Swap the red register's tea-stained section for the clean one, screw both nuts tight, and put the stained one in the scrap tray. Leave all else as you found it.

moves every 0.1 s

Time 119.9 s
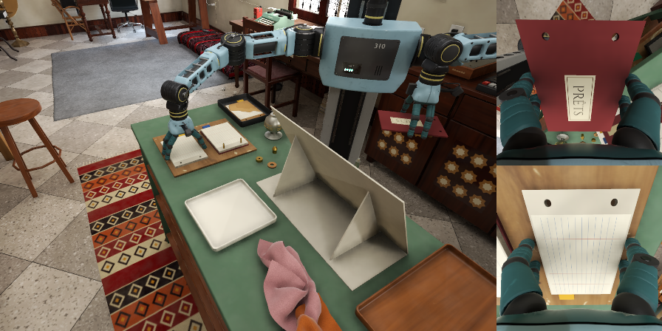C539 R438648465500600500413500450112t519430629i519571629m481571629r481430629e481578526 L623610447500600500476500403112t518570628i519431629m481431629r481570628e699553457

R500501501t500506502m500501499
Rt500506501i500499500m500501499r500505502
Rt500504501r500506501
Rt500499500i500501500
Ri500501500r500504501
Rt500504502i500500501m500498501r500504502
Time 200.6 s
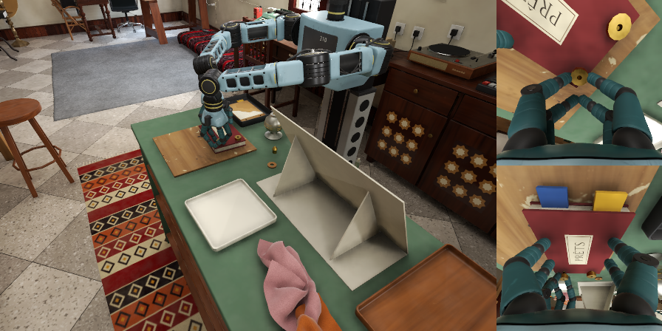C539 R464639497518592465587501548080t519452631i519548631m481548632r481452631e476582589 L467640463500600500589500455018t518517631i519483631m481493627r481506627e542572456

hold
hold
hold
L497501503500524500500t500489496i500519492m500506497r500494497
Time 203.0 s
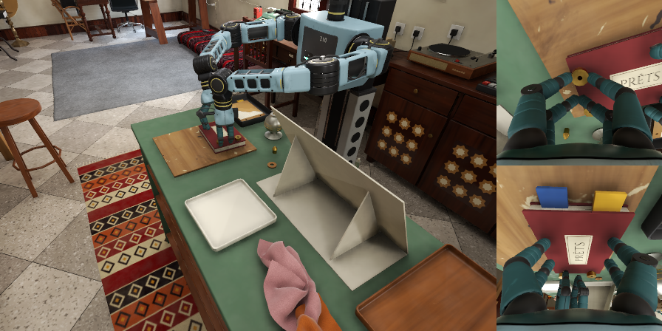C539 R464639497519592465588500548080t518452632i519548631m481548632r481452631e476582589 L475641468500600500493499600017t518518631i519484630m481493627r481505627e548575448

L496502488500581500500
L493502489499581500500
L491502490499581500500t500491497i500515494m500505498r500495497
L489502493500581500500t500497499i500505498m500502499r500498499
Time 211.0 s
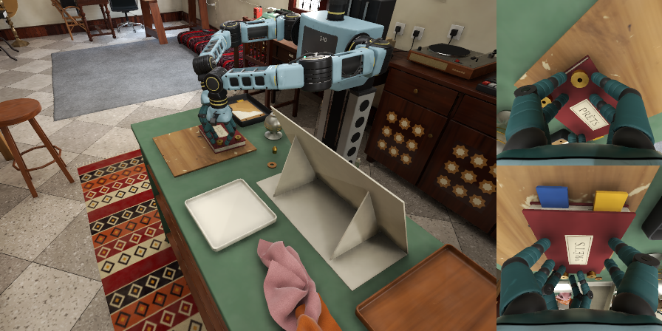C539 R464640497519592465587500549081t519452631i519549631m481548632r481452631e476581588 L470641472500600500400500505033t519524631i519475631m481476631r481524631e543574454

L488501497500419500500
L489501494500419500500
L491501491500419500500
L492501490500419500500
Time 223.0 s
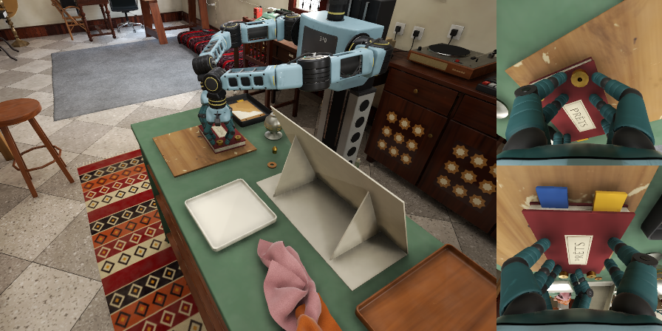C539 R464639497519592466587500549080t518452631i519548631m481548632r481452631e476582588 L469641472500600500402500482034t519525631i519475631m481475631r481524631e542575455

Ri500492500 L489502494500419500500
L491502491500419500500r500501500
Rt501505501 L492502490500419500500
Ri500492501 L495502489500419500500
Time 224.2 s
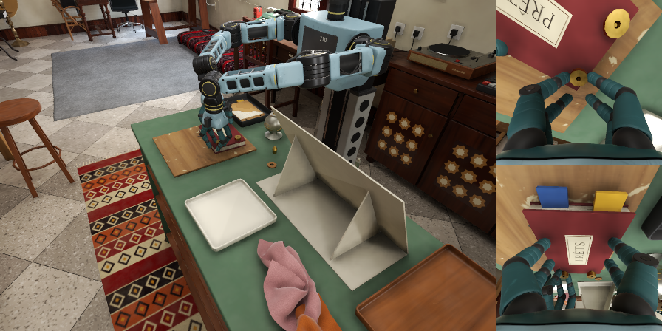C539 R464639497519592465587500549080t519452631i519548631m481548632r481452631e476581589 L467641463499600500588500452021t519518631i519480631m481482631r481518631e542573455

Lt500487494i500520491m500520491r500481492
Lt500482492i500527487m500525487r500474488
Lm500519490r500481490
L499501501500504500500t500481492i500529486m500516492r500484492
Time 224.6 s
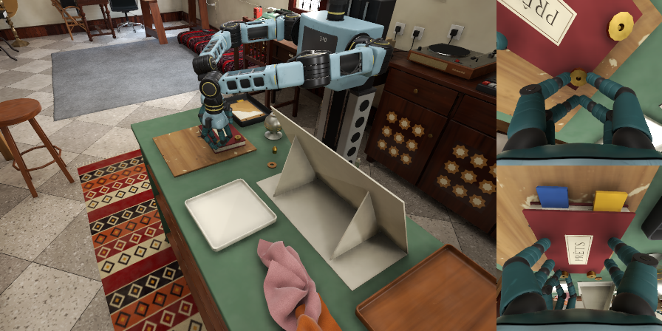C539 R464639497519592466587500549080t519452631i519548631m481548632r481452631e476581589 L467641463500600500589500455017t519516630i519482631m481495626r481506626e542573455

L497501503500524500500i500530485m500517491r500483491
L493500506500548500500t500480491i500530484m500517490r500482490
L492500509500566500500m500517490
Ri500491501 L493500511500576500500
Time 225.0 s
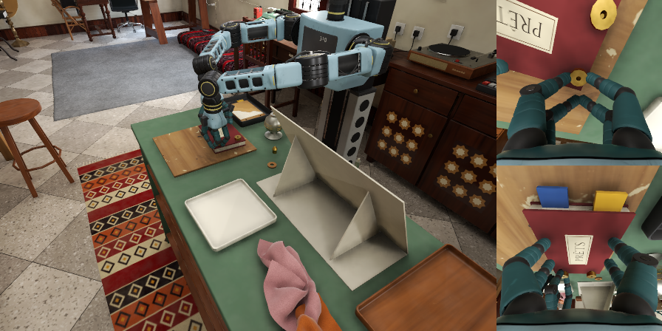C539 R464639497519592466587500549080t519452631i519548631m481548632r481452631e476581589 L466641464500600500565500424017t519515630i519483630m481495626r481506627e541574457

L495500512500579500500
L497500513500580500500
L500501513500580500500
Rt500505501 L503500512500580500500
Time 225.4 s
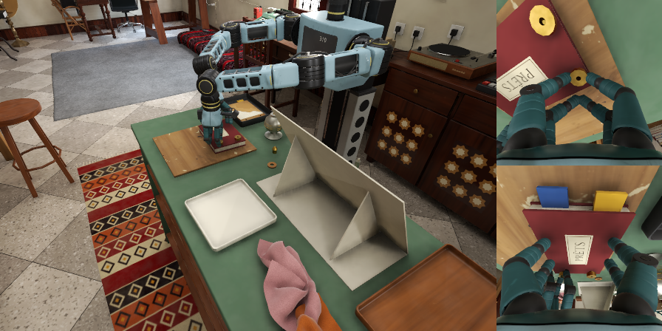C539 R464639497519592466587500549080t519452631i519548631m481548632r481452631e476581589 L464641468500600500484500401017t519515630i519482631m481495626r481506627e540575460

L506500511500580501500
L509501510500580501500
L511501507500580500500
L512500505499578500500
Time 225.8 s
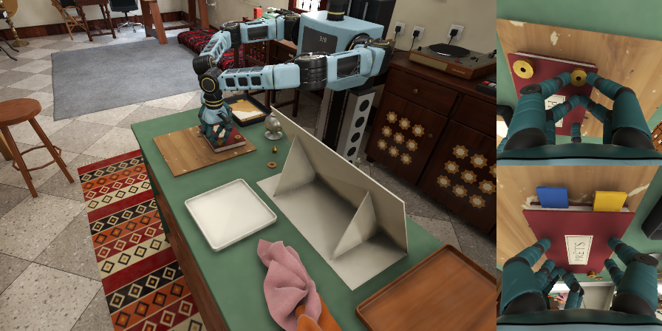C539 R464639497519592465588500548080t518452631i519548631m481548632r481452631e476581589 L467641472499600501413500450017t519515630i519482631m481495626r481506627e541575457

Rt501505501 L511501502499568500500
L509501500500557500500
L508501498500548500500
L507501497500543500500
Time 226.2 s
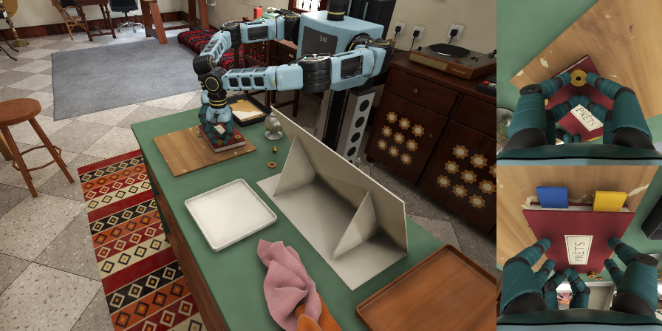C539 R464639497519592465588500548080t518452631i519548631m481548632r481452631e476581589 L470641473500600500401500517017t519515630i519482631m481495626r481506627e543575454

L507501497500541500500
L507501496500541500500
L507502496500540500500
L506502495500540500500e504497495
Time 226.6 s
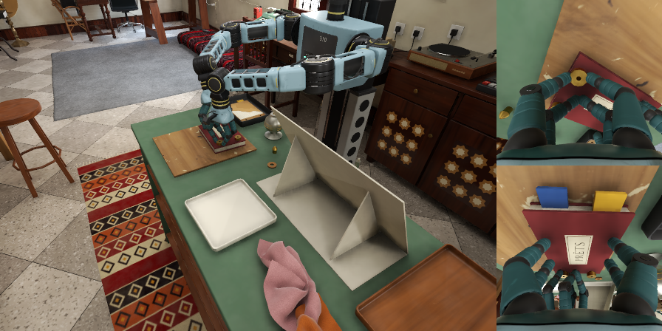C539 R464639497519592465587500548080t518452631i519548631m481548632r481452631e476581589 L472641472500600501419499558017t519515630i519483630m481495626r481506627e545575451

Rt501505500 L506502494500540500500
L505501493500540500500
L504501493500540500500
L503501492500540500500
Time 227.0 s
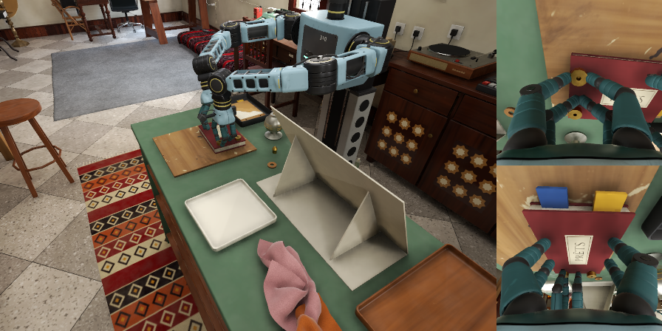C539 R464639497519592465587500549080t518452631i519548631m481548632r481452631e476581588 L474641470500600501452499588017t519516630i519483630m481495626r481506627e547575450

L502501492500540500500
L501501492500540500500
L501501492500540500500
L500501492500541500500
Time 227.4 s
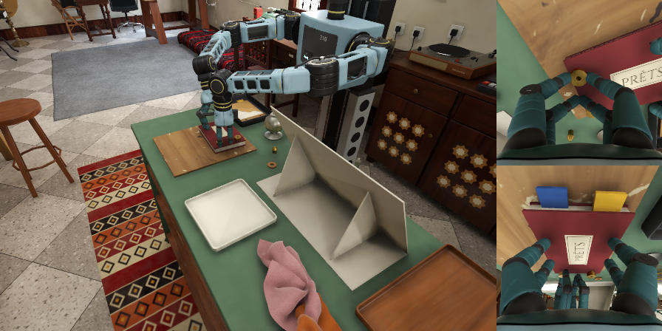C539 R464639497519592466587500549080t518452631i519548631m481548632r481452631e476581588 L475641468500600501495499600017t519515630i519483630m481495626r481506627e547575449

L499501492499541500500
Rt502505501 L498501492499540500500
L497501493500540500500
L497501493500540500500
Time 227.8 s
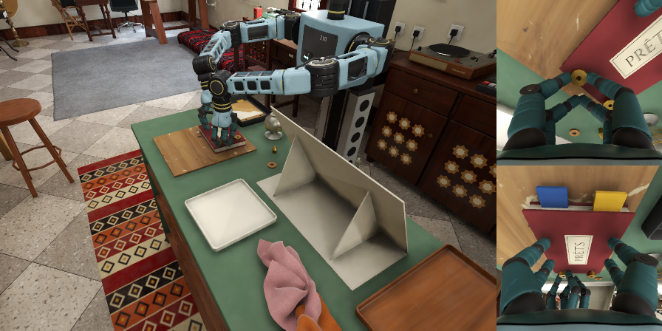C539 R464639497519592466587500549080t519452631i519548631m481548632r481452631e476581588 L474641466500600500538500592017t519516630i519483630m481495626r481506627e547576448

Rt501505501 L496502493500541500500
Ri500492502 L495502494500541500500
L494502495500541500500
L494502495500541500500
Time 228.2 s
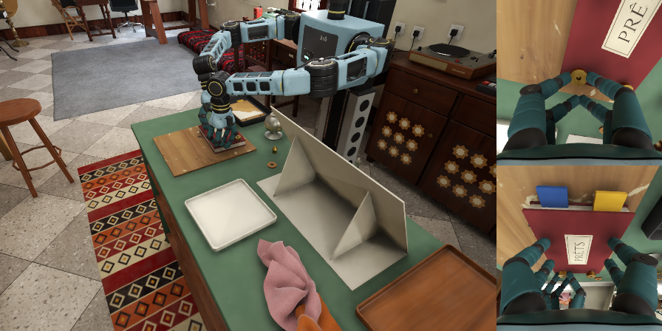C539 R464639497519592466587500549080t519452631i519548631m481548632r481452631e476581588 L473641464500600500575500567017t520516630i519483630m481495626r481506627e547576449

L494502496500541500500
L494502497500539500500
Ri500492501 L494502498500532500500
L495502499500525500500
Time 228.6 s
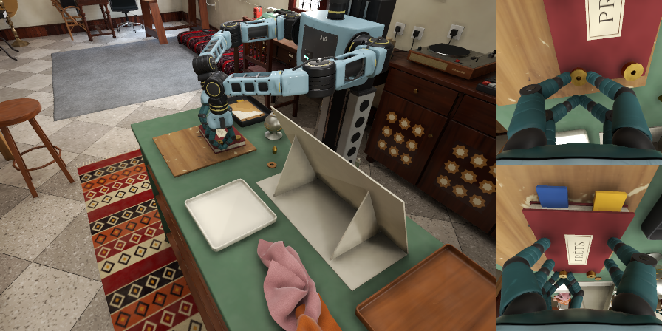C539 R464639497519592466587500549080t519452631i519548632m481548632r481452631e476581588 L471641463500600500595500530017t520516630i519483630m481495626r481506627e546577451

L497502499500519500500
R500501500500500500500t500506501 L501501500500494500500
Lt498480491i501531484
Li501530484
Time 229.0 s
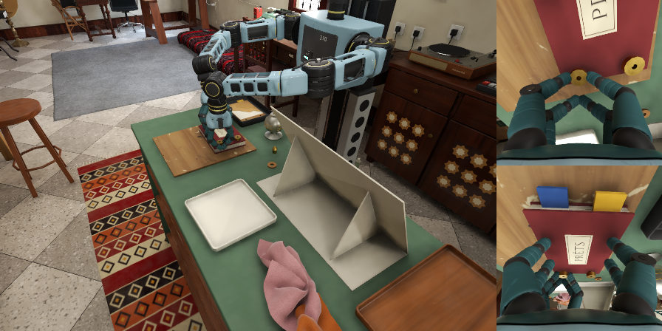C539 R464639497519592466587500549076t519453632i519546632m481548632r481452631e476581588 L471641462500600500597500526017t520516630i519483630m481495626r481506627e546577451

Rt500504500i500495500 Li502530485
R501502500i500497500 Li502530485
R501503500t500501500i500498500 Li502530485
R501505500t500499500i500500499 Li502530484
R501506500i500501500 L500502500500503500500i502530484
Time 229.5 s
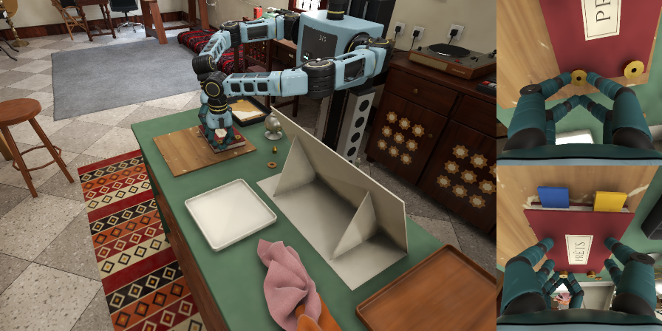C539 R464639497519592466587500549071t519456632i519543632m481548632r481452631e476581588 L471641463500600500596500529017t519516630i519483630m481495626r481506627e546577450

R501508500t500498499i500502499 L499502500500510500500i502530484
R501509500t500497500 L497502500499517500500i502530484
R501510500t500496500i500503500 L496502500499521500500i502530484
R501510500t500495500i500504500 L496502500500520500500i502530484
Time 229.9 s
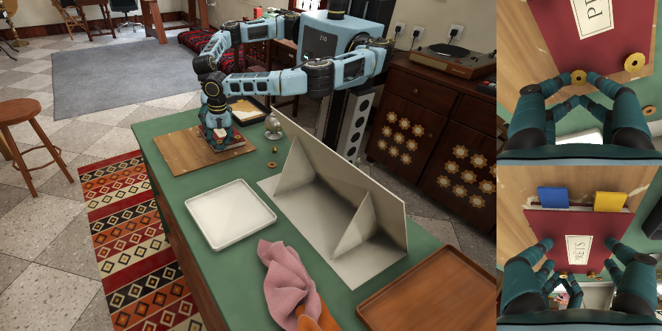C539 R464639497519592466587500549072t519456631i519543631m481548632r481452631e476581588 L470641462500600499599500513017t520516630i519482630m481495626r481506627e545577451

Ri500505500 Li502531484
Rt500494499i500506500 Li502531484
Rt500494500i500507501 Li502531484
Ri500508501 Li502531484
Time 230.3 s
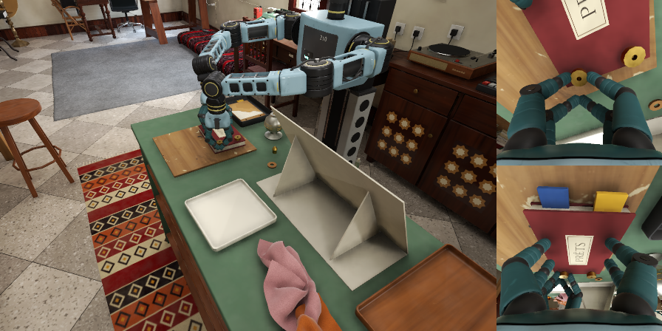C539 R464640497519592466587500549076t518452631i519544631m481548632r481452631e476581588 L469641463500600500600500505018t520516630i519482631m481495626r481506627e545577452

Rt501496500 L500502500i502530484
Ri500509500 Li502530484
R501507500i500510500 L500502500499498500500t499489496i501516493m500509495r500491495
R502501500t501498500 L500502499499491500500t501500500i500501500m500500499r500499500
R502495500i500511499 L500501499500488500500t500502500i500498500m500498500r500502500
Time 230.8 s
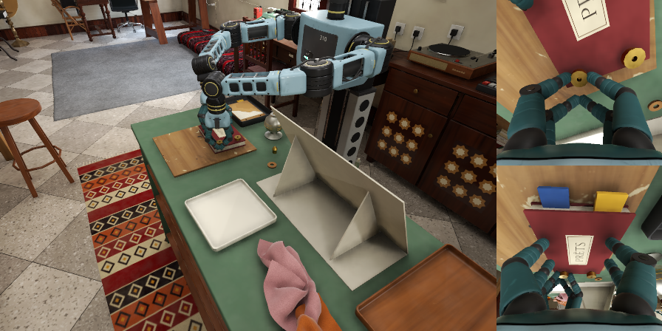C539 R464639497519592467587499549081t519450631i519546631m481548632r481452631e476581588 L469641463500600500600500508019t520517630i519482631m481494627r481506627e545577452

R501489501500500501500t501500500i500510499 Lt500504500i500496500m500496500r500504500
R499480507503500503500i500501500 L500496500t499508500i500490500m500488502r500512502
R497473519510500506500t499503500i500496500 L501487501t499508500i500493500m500485503r500515503
R495468531517500510500i500494500 L505478500499497500500t499507500m500486503r500514503
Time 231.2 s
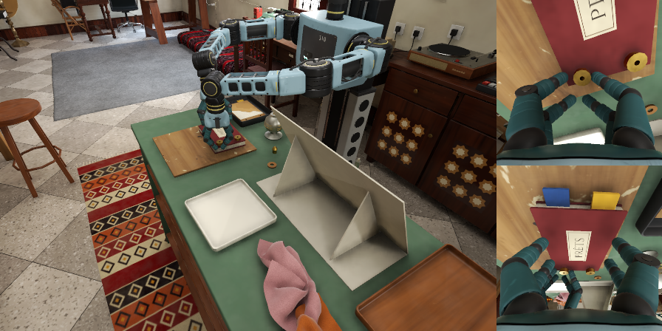C539 R463635499517594470587500549087t519450631i519553631m481548632r481452631e476578589 L469640462500600500599500516034t519525631i519475631m481485628r481515629e545577452

R494464541523500513500i500495500 L511472499499495500500t499502500m500490502r500510502
R494466541524500514500 L521469497500490500500t500509500i500489500m500483501r500516501
R496474533520500511500 L533467494500484500500t500520500i500478500m500474501r500526501
R498483522514500508500 L543465491500480500500t500524500i500474500m500472501r500528500
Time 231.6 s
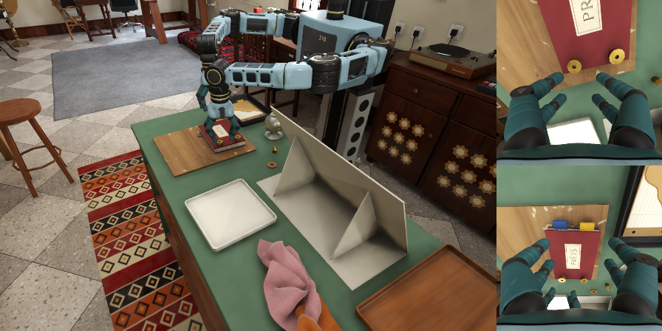C539 R461624511504600491587501549081t518451631i519549631m481548632r481452631e476568591 L474631462500600499597500525053t519535631i519467631m481468631r481532631e549572446

R499491513509500504500 L549464489500477500500r500521500
R500496507 L545469489500478500500i500489500
R500498504503500501500 L536477491501483499500
L524485495501488499500
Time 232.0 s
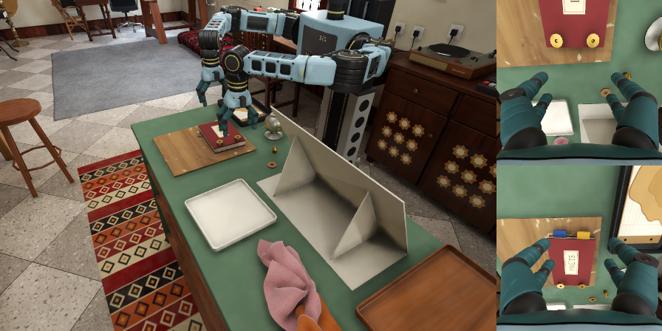C539 R461621515500600499587500549081t518451631i519549631m481548632r481452631e476565590 L488620458499600499589501546089t519553631i519448631m481448631r481552631e562567436

L514492497
L508496499500496499500m500499500
hold
hold
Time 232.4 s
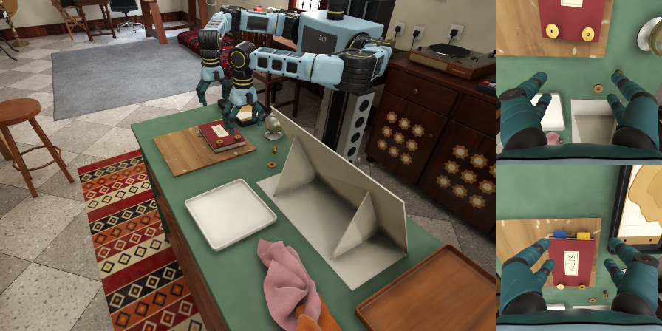C539 R461621515500600500587500549081t518451631i519549631m481548632r481452631e476565590 L491618457500600499586501552090t519553631i519447631m481447631r481553631e565566435

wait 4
R501501501
L502501501
hold
hold
R501501501 L501500501
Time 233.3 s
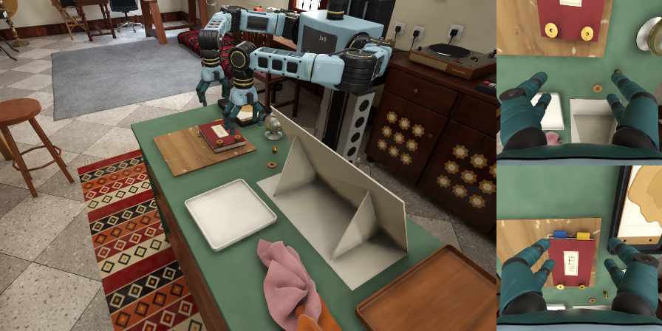C539 R461621515500600500587500549081t518451631i519549631m481548632r481452631e476565590 L492618457500600499586500552090t519553631i519447631m481447631r481553631e565566434

hold
hold
hold
hold
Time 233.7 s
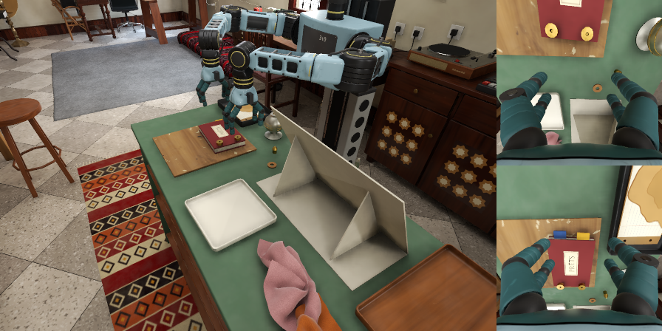C539 R461622515500600500587500549081t518451631i519549631m481548632r481452631e476565590 L491618458500600499586500552090t519553631i519447631m481447631r481553631e565566435

hold
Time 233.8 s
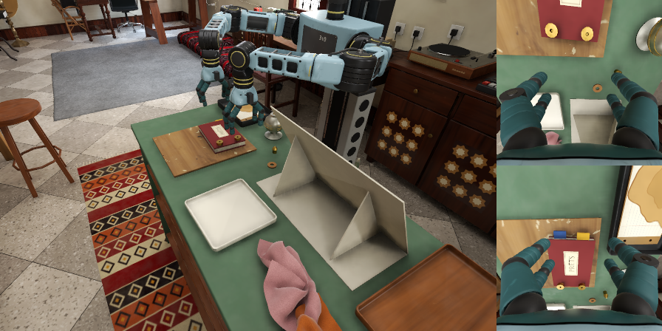C539 R461622515500600500587500549081t518451631i519549631m481548632r481452631e476565590 L491618458500600499586500552090t519553631i519447631m481447631r481553631e565566435

L501501501
done
